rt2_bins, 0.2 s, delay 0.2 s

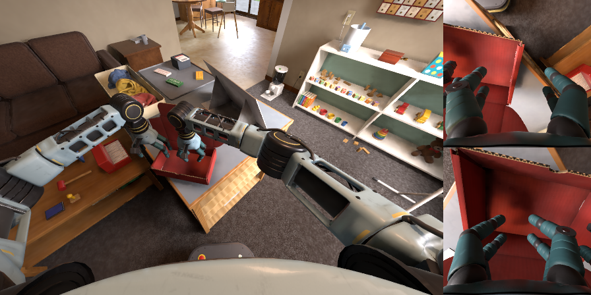R 487 102 892, -1 0 -100, 7 100 0, 35, tips 19 -26 131, 19 26 131, -19 26 131, -19 -26 131. L 497 256 922, 0 -1 -100, 7 100 -1, 91, tips 18 52 131, 19 -56 131, -19 -58 131, -19 54 131. Base. Head -3 53. Camera 129 -1 1417, 60 -3 -80, -5 -100 0

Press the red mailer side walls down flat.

0 128 128 120 128 128 128 175 128 128 128 128 128 128 128 128 128 128 128 128 128 128 127 128 128 128 128 128 122 128 128 134 128 128 134 128 128 123 128 128 128 128 128 128
